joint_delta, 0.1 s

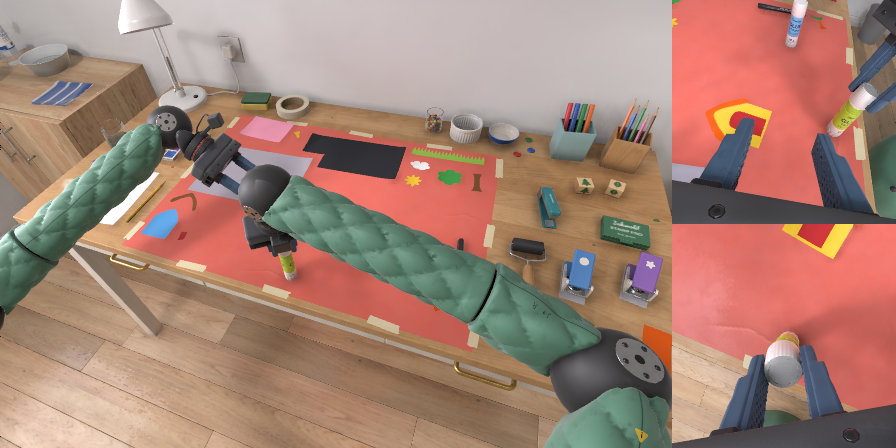R joints 82 14 -79 98 72 -89 47, 751 183 857, 21 15 -97, 57 -82 0, 27. L joints 60 50 -47 86 118 -80 -62, 860 298 900, 0 -82 -57, -100 0 0, 50. Torso joints 504. Camera 357 -120 1458, 60 28 -75, 35 -93 -7

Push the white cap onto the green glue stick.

R502488498476524479488484 L499500500500500500499500 T501
